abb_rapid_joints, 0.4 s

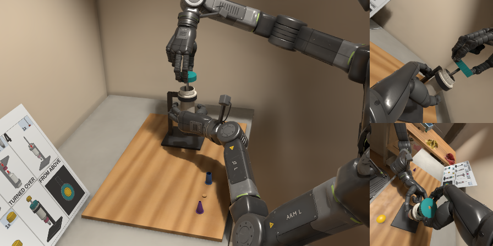R joints 101 31 -72 51 116 -96 -67, 588 -197 244, 0 0 -100, -7 100 0, 50, tips 15 14 124, 24 80 126, 6 79 125, -10 43 56, -22 42 51. L joints 44 -2 -58 87 -31 -42 146, 579 -184 139, 46 -88 -9, -89 -46 0, 58, tips 15 -11 124, 24 -83 125, 6 -83 125, -10 -40 66, -21 -39 60. Torso joints 226. Base. Camera 154 815 700, 35 -80 -49, -92 -40 -1
T_ROB_R: MoveAbsJ [100.6,30.8,-72.1,51.1,115.5,-95.9,-67.2], vmax, fine, tool0;
T_ROB_R: g_MoveTo 50.0;
T_ROB_R: Set_thumb [15.1,14.3,124.3];
T_ROB_R: Set_index [23.6,79.9,125.6];
T_ROB_R: Set_middle [5.7,78.7,125.1];
T_ROB_R: Set_ring [-9.7,43.2,55.6];
T_ROB_R: Set_little [-22.2,42.2,50.6];
T_ROB_L: MoveAbsJ [43.6,-1.6,-57.6,86.8,-31.2,-42.2,145.6], vmax, fine, tool0;
T_ROB_L: g_MoveTo 57.7;
T_ROB_L: Set_thumb [14.9,-10.6,124.2];
T_ROB_L: Set_index [23.9,-83.4,125.3];
T_ROB_L: Set_middle [6.4,-83.2,124.8];
T_ROB_L: Set_ring [-9.9,-40.1,66.1];
T_ROB_L: Set_little [-20.9,-38.7,59.5];
Set_torso [225.6];
Set_base [0.0,0.0,0.0];

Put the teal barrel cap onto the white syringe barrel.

T_ROB_R: MoveAbsJ [99.7,31.2,-72.2,52.1,115.4,-95.0,-67.3], vmax, fine, tool0;
T_ROB_R: g_MoveTo 35.3;
T_ROB_R: Set_thumb [15.3,29.3,122.3];
T_ROB_R: Set_index [23.3,72.3,124.2];
T_ROB_R: Set_middle [6.4,71.0,123.1];
T_ROB_R: Set_ring [-9.8,43.4,55.6];
T_ROB_R: Set_little [-21.9,42.2,50.6];
T_ROB_L: MoveAbsJ [46.4,-1.3,-60.8,85.1,-31.5,-43.4,149.9], vmax, fine, tool0;
T_ROB_L: g_MoveTo 57.5;
T_ROB_L: Set_thumb [14.8,-10.6,124.3];
T_ROB_L: Set_index [23.6,-83.3,125.0];
T_ROB_L: Set_middle [6.3,-83.3,124.9];
T_ROB_L: Set_ring [-10.0,-40.0,66.7];
T_ROB_L: Set_little [-20.6,-38.7,59.6];
Set_base [-0.1,-0.2,0.0];
